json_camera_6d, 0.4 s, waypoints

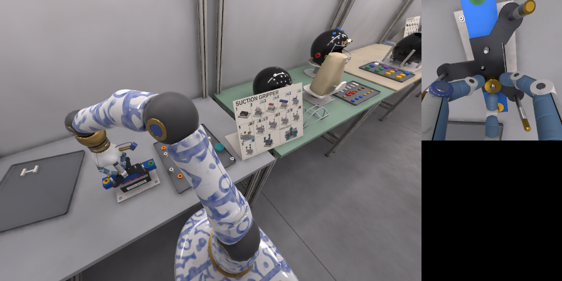R -360 122 622, 0 68 73, -16 72 -67, 25, tips 0 -20 146, 21 9 146, -16 10 146. Base. Head -30 47. Camera 657, 0 -68 -73
{"arm": {"position": [-0.360, 0.122, 0.622], "rotation": [0.987, 0.118, -0.107, -0.159, 0.722, -0.673], "gripper": 0.025, "thumb": [0.000, -0.020, 0.146], "index": [0.021, 0.009, 0.146], "middle": [-0.016, 0.010, 0.146]}, "base": [0.000, 0.000, 0.000], "head": [-0.524, 0.819]}

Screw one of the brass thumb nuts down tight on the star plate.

{"arm": {"position": [-0.359, 0.122, 0.622], "rotation": [0.905, -0.309, 0.292, 0.425, 0.661, -0.618], "gripper": 0.019, "thumb": [0.000, -0.018, 0.146], "index": [0.016, 0.009, 0.147], "middle": [-0.015, 0.009, 0.147]}, "base": [0.000, 0.000, 0.000], "head": [-0.524, 0.819]}
